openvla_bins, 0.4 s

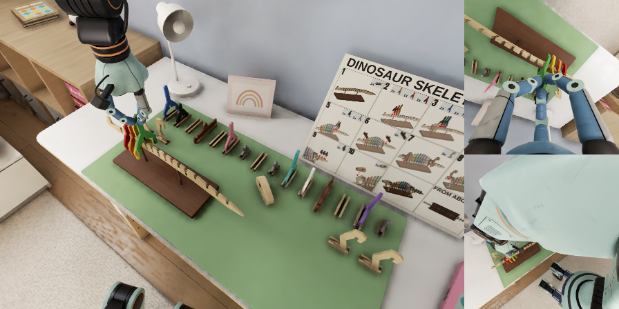R -207 -82 567, 0 63 78, -81 -46 36, 8, tips 0 -8 147, 12 6 147, -12 6 147. Base. Camera 600, 0 -63 -78

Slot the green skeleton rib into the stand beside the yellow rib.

127 136 138 129 127 124 0 128 128 128 128 128 128 128 128 128 128 128 128
